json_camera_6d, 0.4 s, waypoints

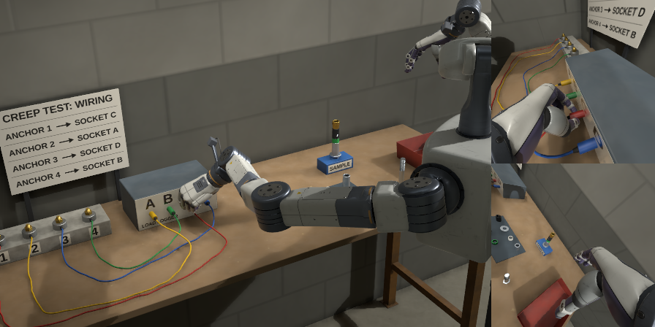R 555 -283 1997, 4 89 45, -79 -25 56, 96, tips 15 -12 123, 21 106 124, 4 106 125, -13 107 122, -28 104 102. L -168 124 1931, -20 59 78, 88 -24 41, 1, tips 11 -36 124, 16 -59 124, 7 -44 63, -10 -43 56, -22 -42 51. Base. Camera 1022, -4 -89 -45
{"right": {"position": [0.555, -0.283, 1.997], "rotation": [-0.614, 0.376, -0.694, -0.788, -0.248, 0.563], "gripper": 0.096, "thumb": [0.015, -0.012, 0.123], "index": [0.021, 0.106, 0.124], "middle": [0.004, 0.106, 0.125], "ring": [-0.013, 0.107, 0.122], "little": [-0.028, 0.104, 0.102]}, "left": {"position": [-0.168, 0.124, 1.931], "rotation": [-0.431, -0.770, 0.471, 0.881, -0.244, 0.405], "gripper": 0.001, "thumb": [0.011, -0.036, 0.124], "index": [0.016, -0.059, 0.124], "middle": [0.007, -0.044, 0.063], "ring": [-0.010, -0.043, 0.056], "little": [-0.022, -0.042, 0.051]}, "base": [0.000, 0.000, 0.000]}

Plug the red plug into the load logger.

{"right": {"position": [0.554, -0.283, 1.999], "rotation": [-0.614, 0.375, -0.694, -0.788, -0.246, 0.564], "gripper": 0.096, "thumb": [0.015, -0.012, 0.123], "index": [0.021, 0.106, 0.124], "middle": [0.004, 0.106, 0.125], "ring": [-0.013, 0.107, 0.122], "little": [-0.028, 0.104, 0.102]}, "left": {"position": [-0.168, 0.124, 1.930], "rotation": [-0.422, -0.776, 0.469, 0.885, -0.241, 0.398], "gripper": 0.000, "thumb": [0.020, -0.071, 0.106], "index": [0.023, -0.028, 0.107], "middle": [0.007, -0.045, 0.063], "ring": [-0.010, -0.044, 0.056], "little": [-0.021, -0.042, 0.051]}, "base": [0.000, 0.000, 0.000]}
